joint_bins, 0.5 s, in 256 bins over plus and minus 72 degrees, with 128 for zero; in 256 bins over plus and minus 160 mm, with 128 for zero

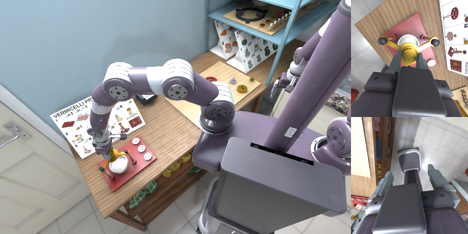R joints -24 18 28 107 0 26 24, 369 -49 264, 0 0 -100, 0 -100 0, 94. L joints 115 47 25 75 0 20 -1, -153 640 172, -8 18 -98, 91 42 0, 41. Torso joints 857. Base. Camera -344 92 948, 51 34 -79, 42 -90 -12

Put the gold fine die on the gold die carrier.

128 128 128 128 128 128 128 255 128 131 128 126 128 126 128 81 128 128 128 128
